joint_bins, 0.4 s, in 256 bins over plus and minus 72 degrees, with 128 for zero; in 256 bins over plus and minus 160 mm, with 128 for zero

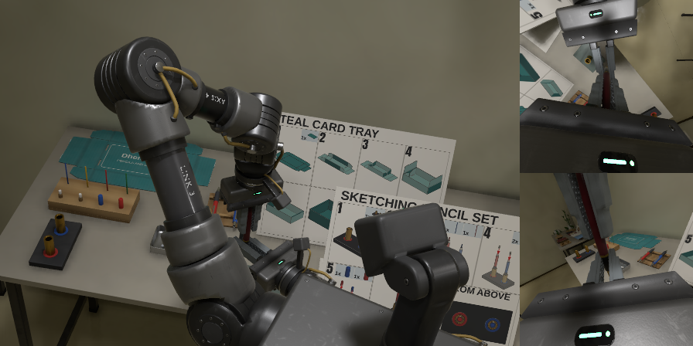R joints 50 -16 -89 92 13 -32 -136, 369 375 923, 31 95 0, 95 -31 -1, 10. L joints -16 142 18 135 -48 28 33, 366 364 976, 0 1 -100, -77 64 0, 14. Torso joints 609. Base. Camera -545 -5 1950, 71 28 -65, 43 -90 9

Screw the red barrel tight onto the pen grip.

128 128 128 128 128 128 128 15 128 128 128 128 128 128 128 24 128 128 128 128
